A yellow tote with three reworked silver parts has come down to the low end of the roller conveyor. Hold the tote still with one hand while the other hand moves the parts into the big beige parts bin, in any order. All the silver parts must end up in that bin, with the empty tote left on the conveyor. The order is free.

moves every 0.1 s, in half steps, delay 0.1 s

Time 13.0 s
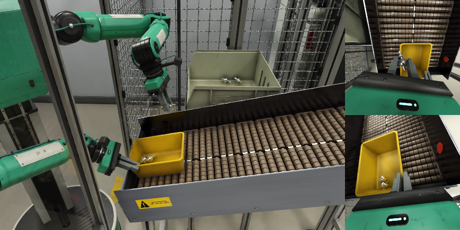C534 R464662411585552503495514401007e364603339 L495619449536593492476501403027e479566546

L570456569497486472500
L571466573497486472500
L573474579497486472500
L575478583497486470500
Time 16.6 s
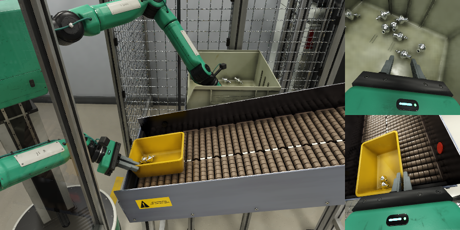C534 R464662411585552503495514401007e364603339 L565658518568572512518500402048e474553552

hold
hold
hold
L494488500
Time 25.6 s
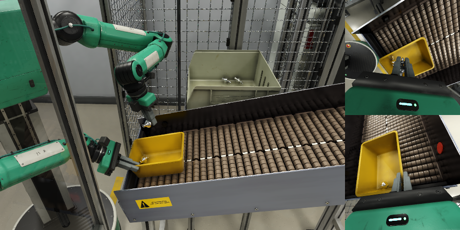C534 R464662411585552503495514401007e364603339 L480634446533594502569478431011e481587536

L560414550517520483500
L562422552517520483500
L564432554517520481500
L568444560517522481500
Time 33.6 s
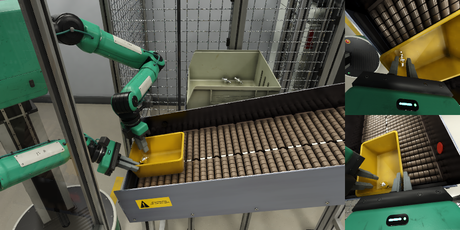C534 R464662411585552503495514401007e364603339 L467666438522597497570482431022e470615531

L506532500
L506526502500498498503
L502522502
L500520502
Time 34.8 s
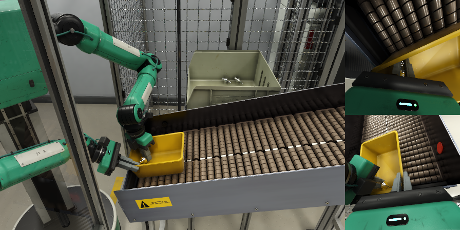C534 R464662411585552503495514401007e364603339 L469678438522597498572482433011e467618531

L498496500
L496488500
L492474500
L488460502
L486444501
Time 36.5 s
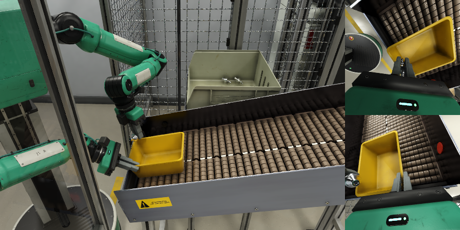C534 R464662411585552503495514401007e364603339 L464649439523597498572482433011e473612529

L541444535508510490500
L553430542510512486500
L560420546513512484500
L562416548515514485500
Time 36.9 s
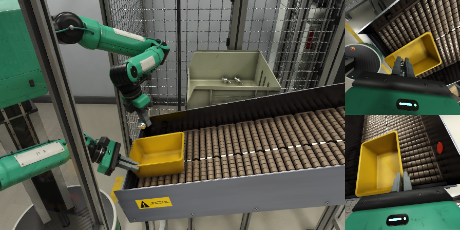C534 R464662411585552503495514401007e364603339 L473638446530595501565480427011e477599534

L562416550515514485500
L562422552513514484500
L564426556513514484500
L566438560515514485500e468312547
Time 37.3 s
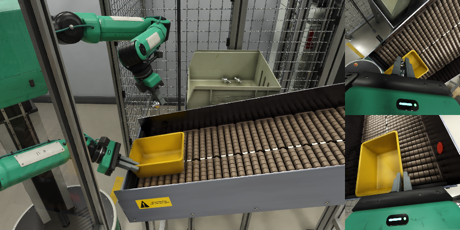C534 R464662411585552503495514401007e364603339 L489619458542590507554482418011e478564547

L570448565515514485500e451320538
L574462569513514484500e439348530
L577472575515516483500
L579480579515518481500
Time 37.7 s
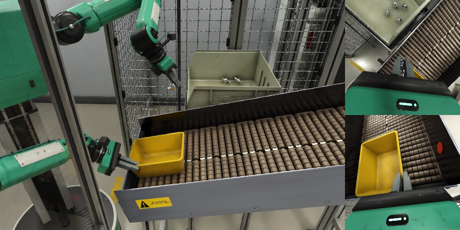C534 R464662411585552503495514401007e364603339 L505610472554584511542485411011e466530554

L579482579515518481500
L579484581515516483500
L579488579517516483500
L579490577517516483500e478470501
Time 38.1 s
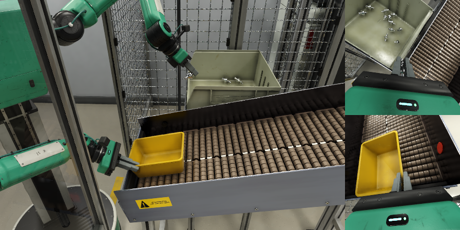C534 R464662411585552503495514401007e364603339 L524606489566574512529491405011e456517556

L577492577515516483500e484478499
L571500577512512486500e492492502
L563512576510508490500e500506504
L553532578506502496500e510518504
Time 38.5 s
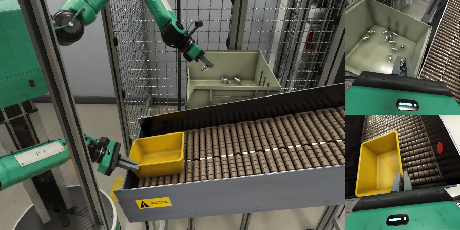C534 R464662411585552503495514401007e364603339 L539606503574566512519497402011e453513556

L543550580502498500500e518528503
L535564577500494504500e526534501
L529574573498490508500e532540499
L528580565498490508500e538550497
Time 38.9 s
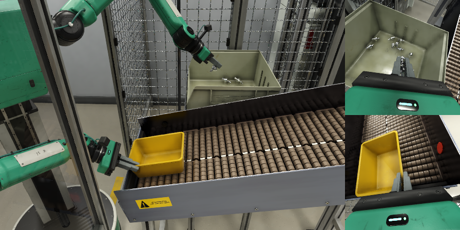C534 R464662411585552503495514401007e364603339 L551618522573566515520500402011e457520557

L526584557498492508500
L524588545500492506500
L521588531500492504500
L519584519500494504500
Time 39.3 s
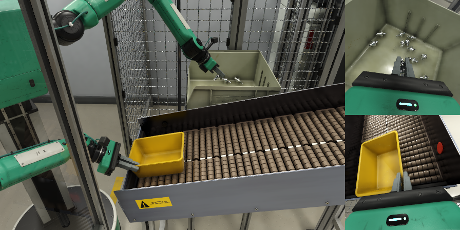C534 R464662411585552503495514401007e364603339 L557637533568570518526500403011e465533556

L516580511
L510564506
L504546504500498500500
L498528504
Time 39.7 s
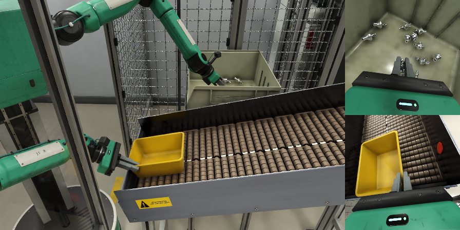C534 R464662411585552503495514401007e364603338 L561653536567572520528500404011e470544555

L496516502498500500522
hold
L496498498500500500500
hold
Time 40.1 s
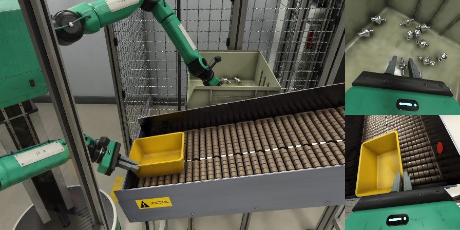C534 R464662411585552503495514401007e364603339 L561657536567572519528500404033e471546554

hold
hold
R496498500498500500529 L494488500
L490478498500500500503
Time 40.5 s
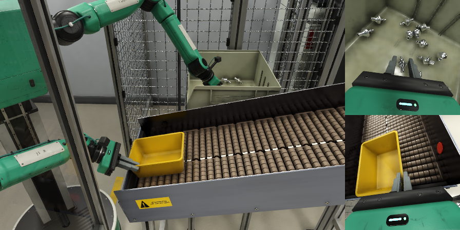C534 R464662411585552503495514401015e364603339 L561656536566572520528500404033e471546554

L486464498
R496496500500500500500 L484454495500500498516
R492494500 L482440495500502498500
R484490499500500500503 L482426495500502498520
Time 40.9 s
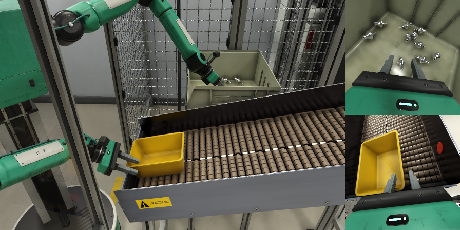C534 R463662411585552503495514401036e364603338 L558647535567572519528500404050e467538556

R476484497 L482414491500502496500e474438501
R468480497500500500512 L481410485502502494517
R462472499 L477410481502502494500
R456462498500500500523e491476478 L473410475502502492511
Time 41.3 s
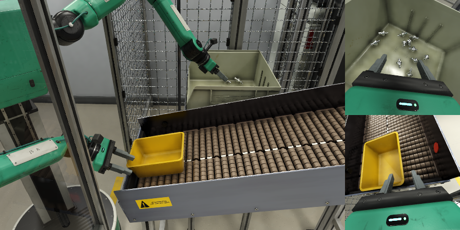C534 R457658411585553503495513401051e361601335 L555629532570569519527500404087e460525557

R456452500 L467414471502500490500
R458444498500500500526 L463418469502498490508e468456501
R462444499 L465428469502498490500e474462497
R466448497500500500515 L471440471502498492503
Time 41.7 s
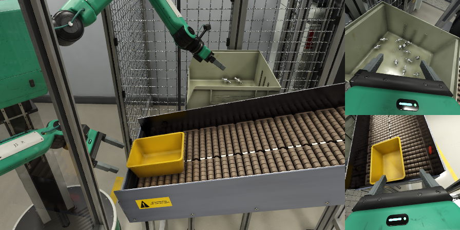C534 R448647411585553503495514401098e359594330 L548612526575563521527500404107e452514557

R474458499 L477454475502498494500
R482470499 L485466485502498494500
R490482502 L490482492
hold
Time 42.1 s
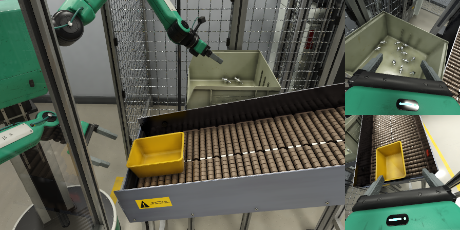C534 R444640410585553503495514401110e358591327 L544605522577560523528500404110e449511558

hold
L498496500
hold
hold
hold
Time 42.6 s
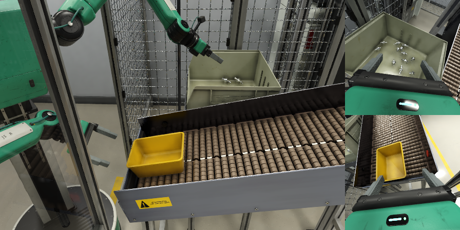C534 R445640410585553503495514401110e358591327 L544605522577560523528500404110e449511558

hold
hold
hold
L496498500
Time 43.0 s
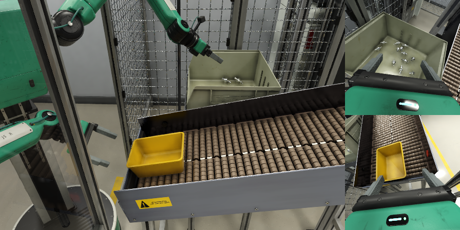C534 R445640410585553503495514401110e358591327 L544605522577560523528500404110e449511558

R496498500
hold
hold
hold
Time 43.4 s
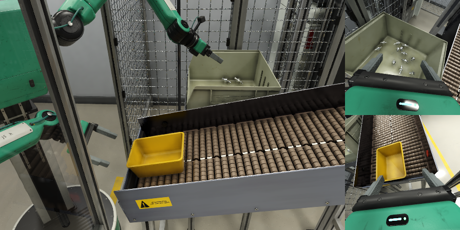C534 R445640410585553503495514401110e358591327 L544605522577560523528500404110e449511558

done
